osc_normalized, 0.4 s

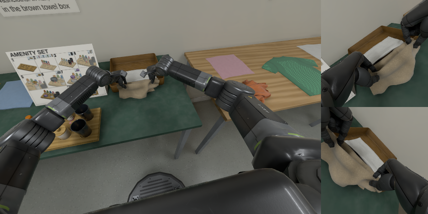R 656 -86 91, 13 3 -99, 95 29 13, 0, tips 16 39 126, 16 56 127, 6 45 63, -10 43 56, -22 42 51. L 649 75 91, 9 -23 -97, -97 19 -14, 0, tips 13 -35 125, 17 -51 126, 7 -45 63, -10 -43 56, -22 -42 51. Base. Head -12 52. Camera 75 -16 597, 59 -13 -80, -21 -98 0

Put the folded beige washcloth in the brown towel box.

[0.097, 0.005, -0.005, 0.000, 0.000, 0.000, 1.00, 0.000, 0.000, 0.000, 0.000, 0.000, 0.000, 0.000, 0.000, 0.000, 0.000, 0.000, 0.000, 0.000, 0.000, 0.000, 0.096, -0.004, -0.009, 0.000, 0.000, 0.000, 1.00, 0.000, 0.000, 0.000, 0.000, 0.000, 0.000, 0.000, 0.000, 0.000, 0.000, 0.000, 0.000, 0.000, 0.000, 0.000, 0.000, 0.000, 0.000, 0.000, 0.000]
